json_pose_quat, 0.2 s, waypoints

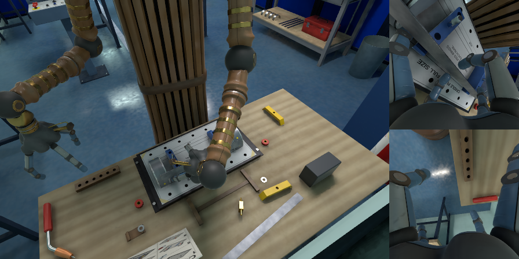R 300 -521 150, 0 0 -100, 76 -64 0, 149, tips 0 -84 179, 144 0 159, 0 85 179, -146 0 158. L 407 5 67, -67 -4 -74, -67 -38 64, 32, tips 0 26 163, 119 -3 175, 1 -26 163, -119 0 175. Base. Camera 885 -69 813, -65 11 -75, 23 97 -6
{"right": {"position": [0.300, -0.521, 0.150], "rotation": [0.000, -0.907, -0.422, -0.002], "gripper": 0.149, "thumb": [0.000, -0.084, 0.179], "index": [0.144, 0.000, 0.159], "middle": [0.000, 0.085, 0.179], "ring": [-0.146, 0.000, 0.158]}, "left": {"position": [0.407, 0.005, 0.067], "rotation": [0.217, 0.777, -0.514, -0.290], "gripper": 0.032, "thumb": [0.000, 0.026, 0.163], "index": [0.119, -0.003, 0.175], "middle": [0.001, -0.026, 0.163], "ring": [-0.119, 0.000, 0.175]}, "base": [0.000, 0.000, 0.000]}

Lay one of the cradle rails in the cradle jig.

{"right": {"gripper": 0.150, "index": [0.147, 0.000, 0.157], "ring": [-0.145, 0.000, 0.158]}, "left": {"position": [0.408, 0.005, 0.068], "rotation": [0.218, 0.777, -0.515, -0.290], "gripper": 0.039, "thumb": [0.000, 0.029, 0.163], "index": [0.138, 0.000, 0.164], "middle": [0.000, -0.029, 0.163], "ring": [-0.136, 0.000, 0.165]}}
